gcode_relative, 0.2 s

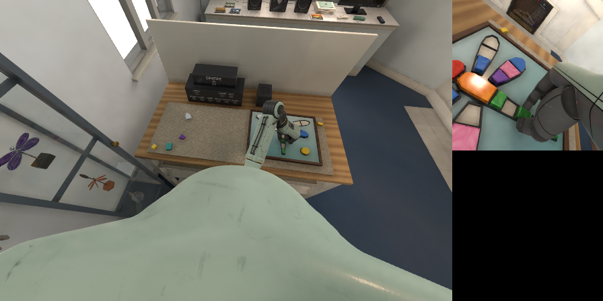R 574 -259 41, 0 0 -100, -6 -100 0, 7, tips 20 38 148, 21 74 150, 8 54 76, -14 52 67. Camera 94 7 747, 47 5 -88, 12 -99 0

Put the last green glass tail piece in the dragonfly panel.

G91 G1 X-0.1 Y-0.2 Z0.6 A0.0 B0.0 C0.0 S4.1
M100 (thumb) -1.0 -8.2 1.4
M100 (index) -1.1 7.6 1.8
